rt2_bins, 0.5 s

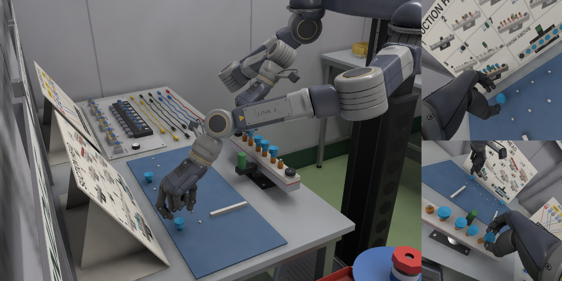R 382 -65 134, 0 -1 -100, 100 0 0, 17, tips 15 30 124, 24 62 125, 6 62 125, -10 43 56, -22 42 51. L 701 127 65, -1 0 -100, -100 1 1, 38, tips 15 -20 124, 24 -73 125, 6 -73 125, -10 -41 66, -22 -39 60. Base. Camera 946 848 625, -38 -81 -45, -90 44 -3

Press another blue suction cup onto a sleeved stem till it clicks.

0 129 128 128 128 128 128 248 128 128 128 128 128 128 128 128 128 128 128 128 128 128 128 130 126 126 128 128 128 154 128 128 128 128 128 128 128 128 128 128 128 128 128 128 128 128 128 128
